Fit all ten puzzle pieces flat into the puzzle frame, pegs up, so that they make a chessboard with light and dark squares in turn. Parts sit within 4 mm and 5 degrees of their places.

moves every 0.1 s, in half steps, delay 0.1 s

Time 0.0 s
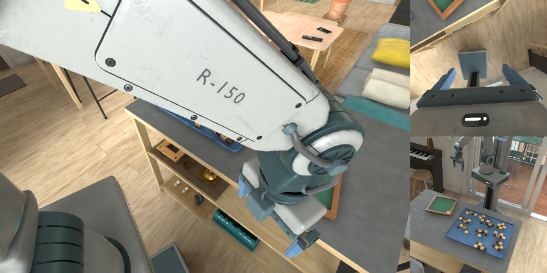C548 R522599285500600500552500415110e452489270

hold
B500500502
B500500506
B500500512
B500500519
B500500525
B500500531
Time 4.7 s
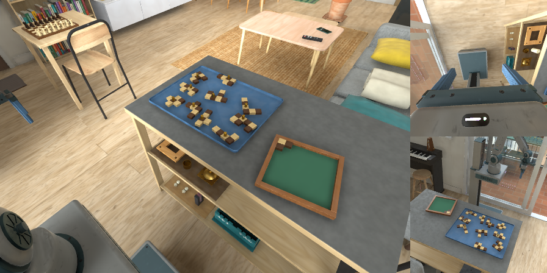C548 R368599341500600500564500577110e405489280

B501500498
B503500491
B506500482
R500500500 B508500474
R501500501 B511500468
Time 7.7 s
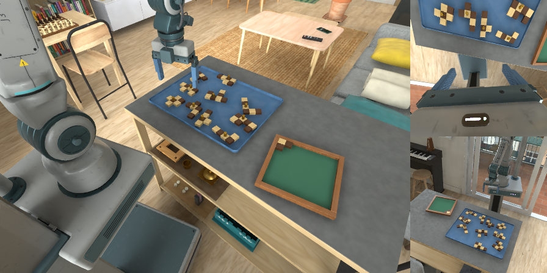C548 R477599394500600500591500458110e427489342

B519498445
B517498452
B515499458
B512499465
B510499470
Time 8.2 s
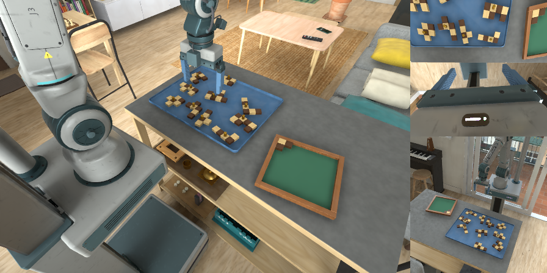C548 R495599388500600500581500442110e436489347

B507499476
R499500501 B505499483
B503499490
hold
hold
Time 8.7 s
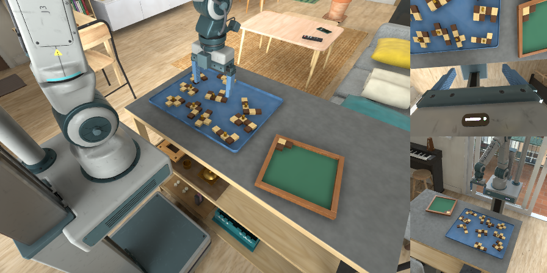C548 R502599385500600500577500436110e440489348

hold
R496502510500500500490 B500500500
R493508524500500500481
R488514544
R483520562500500500490
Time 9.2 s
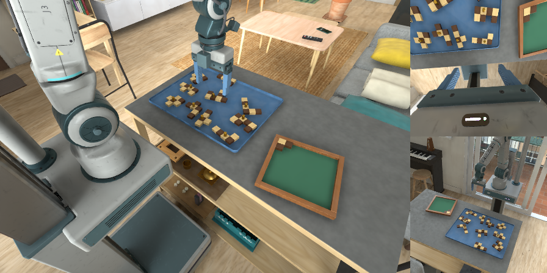C548 R501600388500600500577500436091e440489349

R478526577
R477532584500500500490
R475538588
R475544588500500500490
R474546589
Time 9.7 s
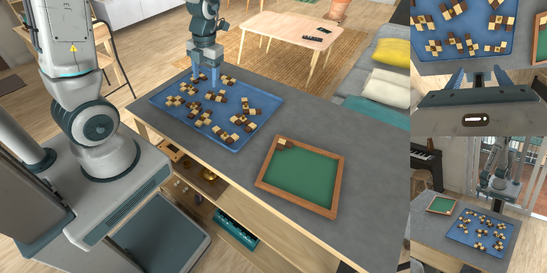C548 R495607407500600499577500436071e447492360

R474548589503500500490
R474550589
R475550588501500499491
R475552588500500500500
R475554588500500500490
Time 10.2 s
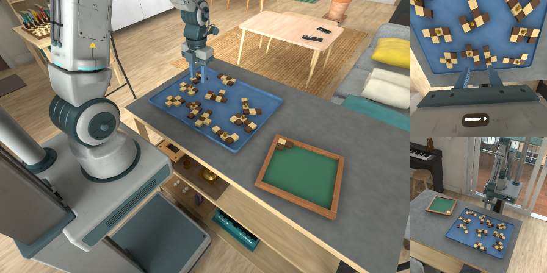C548 R489620430500600500577500436042e453499377

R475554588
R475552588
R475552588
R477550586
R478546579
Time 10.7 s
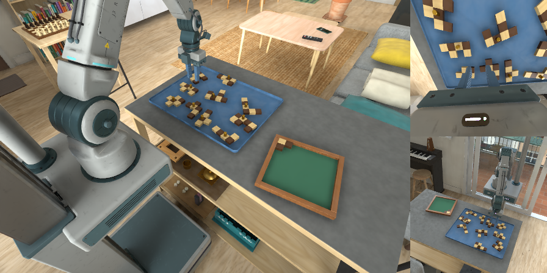C548 R482634453500600499577499436032e456512397

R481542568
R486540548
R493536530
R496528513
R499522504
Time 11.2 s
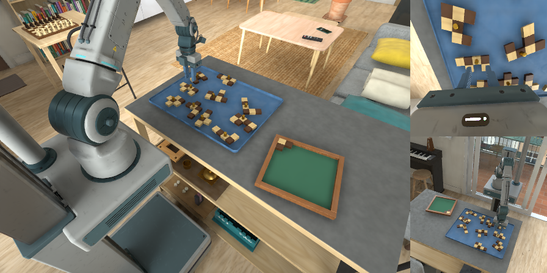C548 R477645468500600499577499436032e455524410

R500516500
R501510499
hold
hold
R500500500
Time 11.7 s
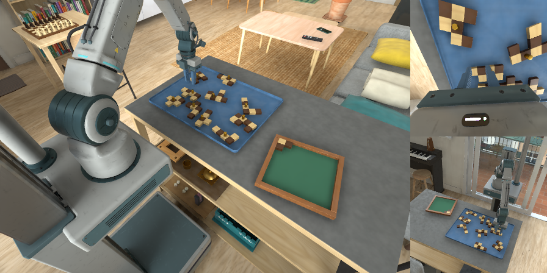C548 R477648468500600500577500436032e456526411

hold
R499500499
R501500493
R504502484500498500500
R507504473
R507506465500498500500
R508508463500496500500
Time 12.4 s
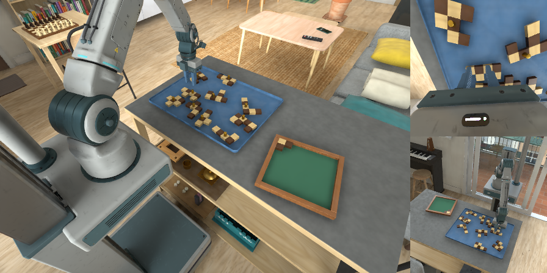C548 R478649465500600499577500436032e456525410

R507510467
R505516477
R501520487
R500522494
R500522497
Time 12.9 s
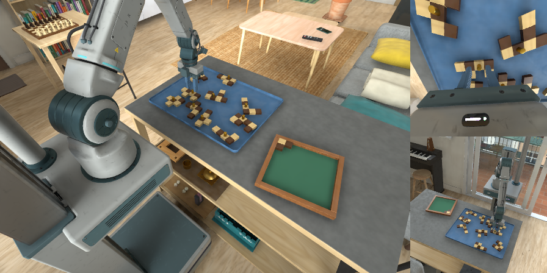C548 R479652458500600500578500438032e458524409

R500516500
R500510500
R500506500
hold
hold
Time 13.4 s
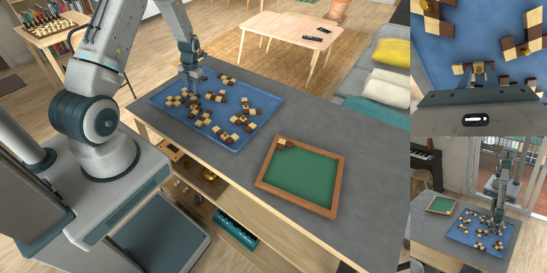C548 R479656458500600499578500438032e459527410

R500498500500500500468
hold
hold
hold
hold
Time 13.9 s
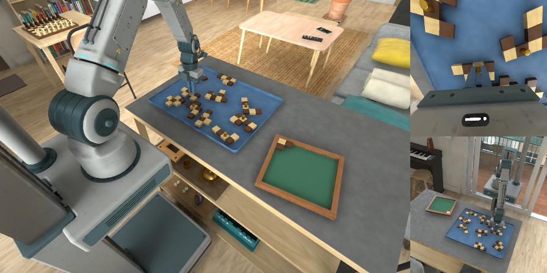C548 R479656458500600499578500438011e459527410

hold
R500490500
R500478500
R500462500
R501452499
R508448491500502500500
R517448480500508500500
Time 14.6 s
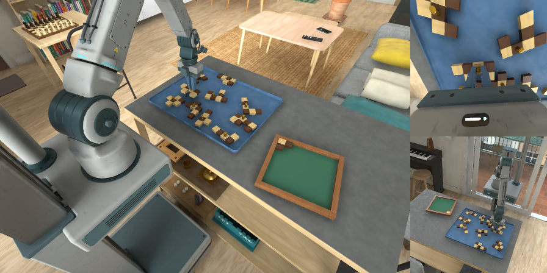C548 R479649458500600500578500438011e458522407

R532458462500516500500
R548470449500520500500
R560484436500524500500
R567494432500528500500
R569500427500530500500
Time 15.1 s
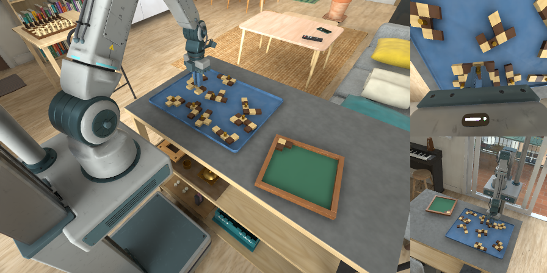C548 R489640448500600500569500427011e460515398

R567500426500530500500
R566500427500530500500
R566500427500530500500
R565500429500530500500
R566500427500530500500
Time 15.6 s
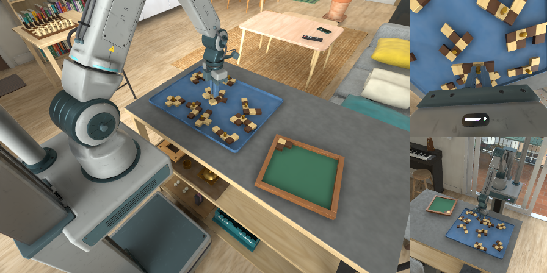C548 R506640429500600500547500412011e468513390

R566500427500530500500
R566500427500530500500
R566500427500530500500
R566500427500530500500
R567500429499530499500
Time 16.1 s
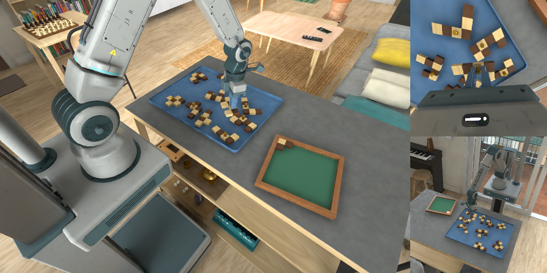C548 R523640411500600500521500402011e476513382

R567500429499530499500
R566500427500530500500
R566498427500530500500
R566498427500530500500
R566500430500530500500
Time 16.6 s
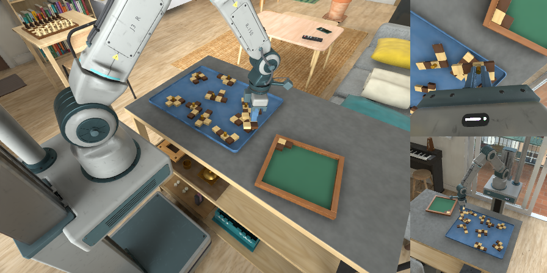C548 R541640392500600500494500400011e485516375

R566500430500530500500
R566500430500528500500
R567500429500528500500
R566502430500530500500
R560506436499528499500
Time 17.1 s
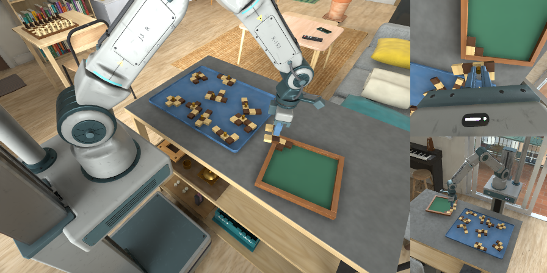C548 R558640374499600500468500405011e494521369

R551514443500524497500
R536524460501516499500
R522530474500510500500
R508534489
R503532497
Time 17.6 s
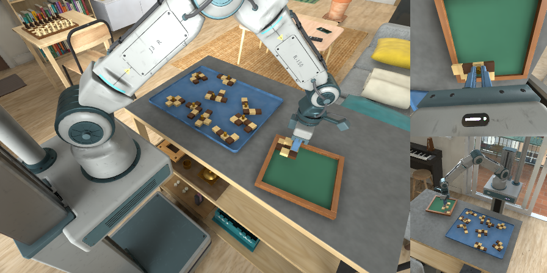C548 R570645361500600500451500413011e503529364

R501526499
R500518500
R500508500
hold
R500500500
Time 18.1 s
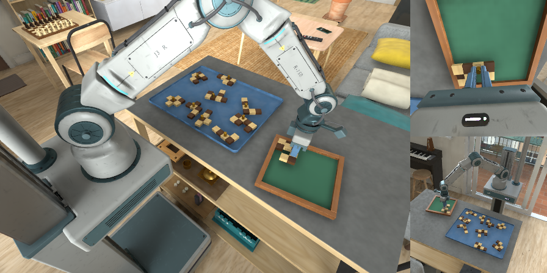C548 R570651361500600500451500413011e505533364

hold
hold
R500500500
R500502500
R501504501
R501504501
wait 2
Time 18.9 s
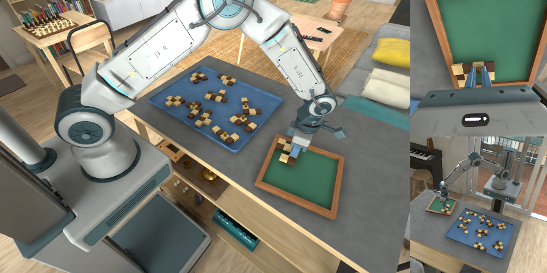C548 R571652361500600500451500413011e505534364

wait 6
R500502500
R499504501
R499508501
R500510500
R500510500
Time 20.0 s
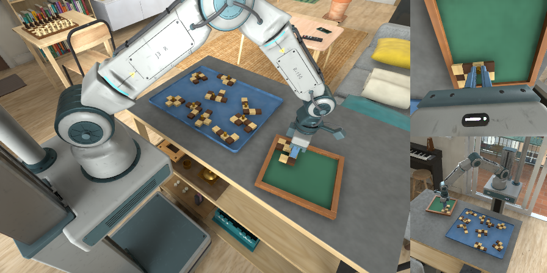C548 R570653361500600500451500413011e506534364

R500510500
R500508500
hold
hold
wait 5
R500502500500500500515
